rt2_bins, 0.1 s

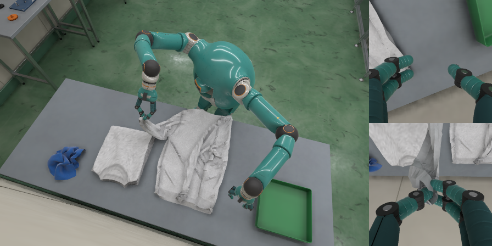R 591 59 367, 48 26 -84, -57 82 -8, 0, tips 0 -5 143, 12 6 146, -12 6 145. L 455 618 162, 6 6 -100, -9 99 6, 49, tips 0 34 146, 12 -32 146, -12 -33 147. Base. Camera 755 558 1218, -30 -36 -88, -78 62 1

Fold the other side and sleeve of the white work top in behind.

0 116 136 131 127 130 135 255 128 128 128 128 128 128 128 128 128 128 128 128 128 128 128 155 128 128 128 128 128 128 128 128 128 128 128 128
